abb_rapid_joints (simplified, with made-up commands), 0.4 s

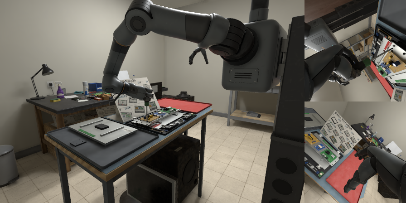R joints 5 85 23 113 -89 81 -172, 466 -310 382, 0 0 -100, 96 28 0, 96, tips 17 -13 122, 29 106 123, 6 107 125, -18 107 121. L joints 98 65 -130 80 -164 -82 149, 514 185 196, 34 -89 -31, 94 32 11, 23, tips 17 -27 123, 25 -66 124, 6 -67 124, -14 -62 121. Torso joints 740. Base. Camera -131 809 370, 67 -71 -22, -73 -69 -1
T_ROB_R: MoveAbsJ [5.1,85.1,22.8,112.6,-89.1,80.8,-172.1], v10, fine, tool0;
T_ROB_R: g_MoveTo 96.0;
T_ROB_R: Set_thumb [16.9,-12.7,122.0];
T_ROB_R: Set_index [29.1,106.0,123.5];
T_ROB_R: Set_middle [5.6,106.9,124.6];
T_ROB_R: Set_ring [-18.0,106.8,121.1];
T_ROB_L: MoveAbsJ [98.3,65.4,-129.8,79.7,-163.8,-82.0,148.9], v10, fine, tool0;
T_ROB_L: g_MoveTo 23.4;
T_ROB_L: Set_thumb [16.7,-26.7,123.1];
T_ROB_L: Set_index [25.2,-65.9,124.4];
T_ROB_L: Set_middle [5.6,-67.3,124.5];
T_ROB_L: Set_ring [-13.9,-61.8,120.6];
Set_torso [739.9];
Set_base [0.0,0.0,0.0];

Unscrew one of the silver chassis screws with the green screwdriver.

T_ROB_R: MoveAbsJ [5.1,85.1,22.8,112.5,-89.1,80.8,-172.2], v10, fine, tool0;
T_ROB_R: Set_thumb [16.8,-12.6,122.0];
T_ROB_L: MoveAbsJ [98.5,67.0,-130.7,81.5,-162.4,-79.7,149.8], v20, fine, tool0;
T_ROB_L: g_MoveTo 8.7;
T_ROB_L: Set_thumb [20.5,-61.3,108.3];
T_ROB_L: Set_index [23.3,-45.0,116.6];
T_ROB_L: Set_middle [5.6,-53.6,118.7];
T_ROB_L: Set_ring [-13.9,-57.7,119.1];
